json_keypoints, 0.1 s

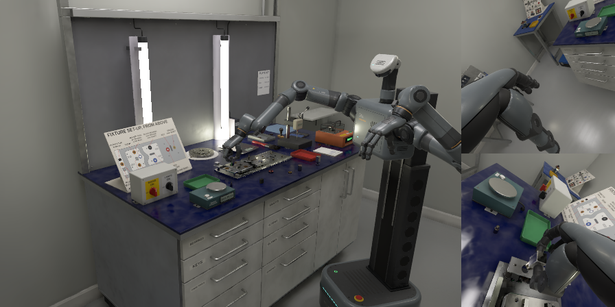R 747 -227 88, 3 5 -100, 96 27 4, 6, tips 17 30 107, 25 61 109, 6 45 63, -14 43 56. L 405 452 326, 0 0 -100, -100 0 0, 96, tips 17 13 122, 29 -106 123, 6 -107 125, -18 -107 121. Base. Camera 1213 1513 733, -24 -92 -32, -97 25 0
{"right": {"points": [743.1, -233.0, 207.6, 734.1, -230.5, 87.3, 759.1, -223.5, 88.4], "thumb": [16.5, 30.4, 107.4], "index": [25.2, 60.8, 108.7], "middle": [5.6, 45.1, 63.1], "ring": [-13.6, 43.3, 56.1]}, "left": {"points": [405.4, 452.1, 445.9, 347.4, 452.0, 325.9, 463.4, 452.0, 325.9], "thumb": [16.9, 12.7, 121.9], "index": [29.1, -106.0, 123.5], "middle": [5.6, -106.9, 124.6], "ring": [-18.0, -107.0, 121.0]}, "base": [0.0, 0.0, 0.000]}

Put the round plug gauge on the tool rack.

{"right": {"points": [743.9, -229.3, 206.5, 738.2, -225.8, 86.2, 757.5, -220.4, 87.1], "thumb": [19.0, 43.6, 101.8], "index": [24.2, 48.5, 101.9], "middle": [5.6, 45.2, 63.1], "ring": [-13.4, 43.4, 56.1]}, "left": {"points": [404.8, 451.3, 446.4, 346.8, 451.2, 326.4, 462.8, 451.3, 326.4]}}
